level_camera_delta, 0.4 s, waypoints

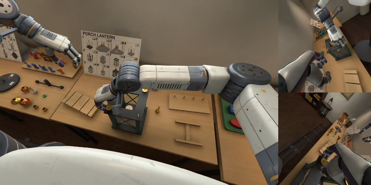R -131 470 248, 2 100 0, -99 2 14, 29, tips 15 25 124, 23 69 125, 6 69 125, -9 40 62, -21 38 56. L -293 347 386, 0 100 0, -100 0 -1, 44, tips 15 -17 124, 24 -77 125, 6 -76 125, -10 -40 66, -21 -39 59. Base. Head 14 55. Camera 1454, 0 82 57, 100 0 0

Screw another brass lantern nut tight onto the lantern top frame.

R500500501499414501501t500500500i500500500m500500500r499501504l500500503 L500500500500500500499t500500500i500500500m500500500r500500500l500500500 B500500500
